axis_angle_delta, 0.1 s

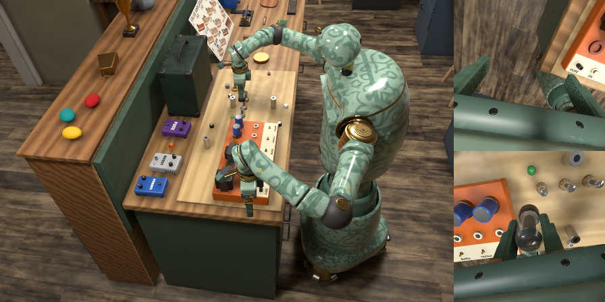R 488 -213 987, 0 -1 -100, -5 -100 1, 31. L 440 400 1043, 0 0 -100, 0 -100 0, 110. Base. Camera 389 1149 2079, 10 -68 -73, -100 -5 -8

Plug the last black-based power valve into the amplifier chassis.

right position: -0.8 6.0 0.8; rotation: 0.06 -0.01 1.00 8.5; gripper: 1.9
left position: 0.0 0.0 0.0
base: 0.0 0.0 0.0
